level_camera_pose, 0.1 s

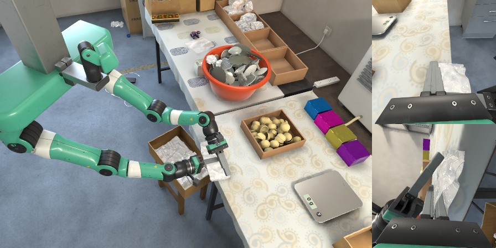R 173 1013 631, 93 13 35, -12 99 -5, 2. L 195 1012 565, 38 56 -73, -89 0 -46, 0. Base. Camera 1768, 2 77 63, 100 -2 0
R543753408593513535488599495002 L549753391538556427411500454000 B500500500

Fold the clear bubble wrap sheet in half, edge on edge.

R543754408593514535487599495005 L549752392538557427411500454000
